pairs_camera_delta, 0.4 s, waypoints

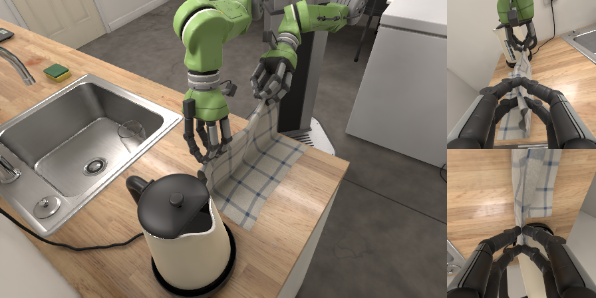R -34 10 610, 2 86 51, 77 31 -56, 0, tips 18 -6 148, 18 9 148, -18 5 148, -18 -5 147. L 99 -131 713, -41 89 -22, -71 -16 68, 0, tips 18 4 147, 18 -5 147, -18 -8 143, -18 7 143. Camera 1511, -9 -67 -74

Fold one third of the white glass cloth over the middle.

R: position x=-35 y=+12 z=+56 rotation rx=+0.5 ry=-0.5 rz=+0.4 thumb thumb_x=+0 thumb_y=+17 thumb_z=-8 index index_x=+0 index_y=-22 index_z=-11 middle middle_x=+0 middle_y=-21 middle_z=-11 ring ring_x=+0 ring_y=+21 ring_z=-11 | L: position x=-34 y=+13 z=+57 rotation rx=+1.5 ry=-1.8 rz=+1.4 thumb thumb_x=+0 thumb_y=-27 thumb_z=-17 index index_x=+0 index_y=+39 index_z=-29 middle middle_x=+0 middle_y=+29 middle_z=-18 ring ring_x=+0 ring_y=-29 ring_z=-18
